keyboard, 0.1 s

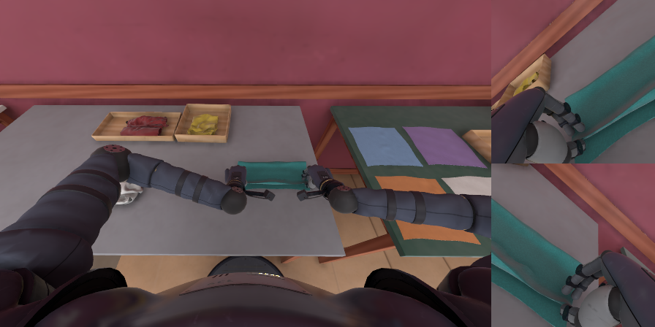R 246 577 329, 0 97 26, -3 -26 97, 11, tips 15 33 124, 24 58 126, 7 59 125, -10 40 62, -21 40 56. L -18 577 326, 0 97 25, 0 25 -97, 9, tips 15 -35 125, 24 -58 127, 6 -60 125, -10 -40 60, -22 -40 56. Base. Head 0 54. Camera 602, 0 81 58, 100 0 0

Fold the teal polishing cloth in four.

R> s3 k2 z17 L> s2 k2 z19 ring 0 0 1
